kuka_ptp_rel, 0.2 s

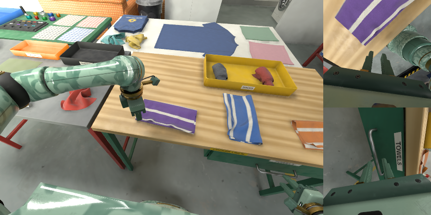R joints 21 78 -89 98 -53 -47 71, 321 -470 769, 79 0 -61, 61 -1 79, 27. L joints 74 40 -80 112 110 -113 48, 418 157 962, 0 0 -100, -86 -50 0, 22. Torso joints 376. Base. Head 10 52. Camera 127 13 1406, 61 11 -79, 17 -99 0

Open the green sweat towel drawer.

R: PTP_REL {A1 0.64, A2 -2.24, A3 0.47, A4 -2.67, A5 -0.05, A6 1.37, A7 -0.52}
